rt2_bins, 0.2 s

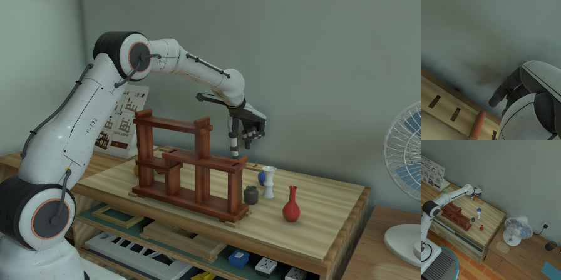R 846 -28 77, 7 0 -100, 100 -1 7, 46, tips 21 20 176, 22 112 178, 9 62 105, -14 57 94, -30 55 85. Base. Camera -297 -606 475, 82 51 -28, 53 -85 0

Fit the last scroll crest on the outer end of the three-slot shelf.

0 130 128 125 128 128 128 170 128 129 128 128 128 128 128 128 128 128 128 128 128 128 128 128 128 128
